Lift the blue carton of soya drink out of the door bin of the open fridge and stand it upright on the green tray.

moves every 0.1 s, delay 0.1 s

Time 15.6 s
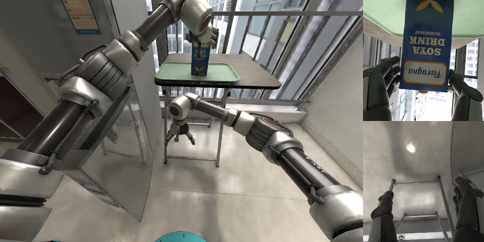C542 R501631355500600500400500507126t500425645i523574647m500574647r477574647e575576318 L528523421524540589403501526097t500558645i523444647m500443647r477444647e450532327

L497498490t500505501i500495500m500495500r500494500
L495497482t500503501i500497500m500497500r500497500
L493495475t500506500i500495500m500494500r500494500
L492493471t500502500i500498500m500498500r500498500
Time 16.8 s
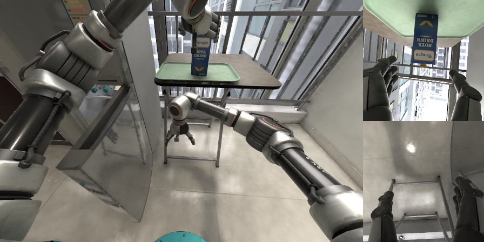C542 R501631355500600500400500507126t500425645i523574647m500574647r477574647e575576318 L520512392524540589403501526112t500566645i523436647m500436647r477436647e433526326

hold
hold
hold
hold
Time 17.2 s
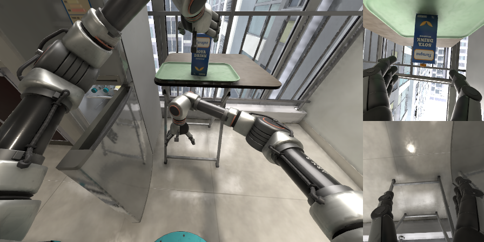C542 R501631355500600500400500507126t500425645i523574647m500574647r477574647e575576318 L520512391524540589403501526112t500566645i523436647m500436647r477436647e433526326

hold
hold
hold
hold
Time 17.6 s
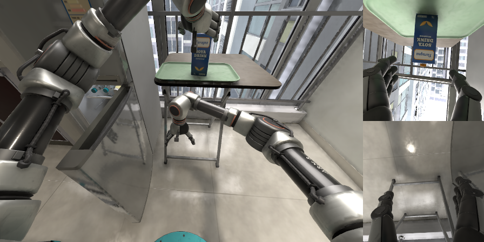C542 R501631355500600500400500507126t500425645i523574647m500574647r477574647e575576318 L520512391524540589403501526112t500566645i523436647m500436647r477436647e433526326

hold
hold
hold
hold
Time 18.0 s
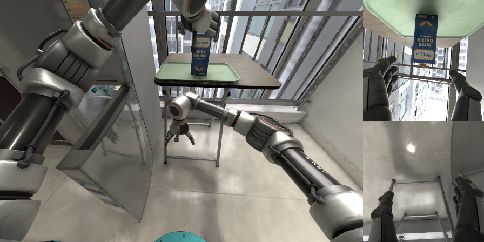C542 R501631355500600500400500507126t500425645i523574647m500574647r477574647e575576318 L520512391524540589403501526112t500566645i523436647m500436647r477436647e433526326

done
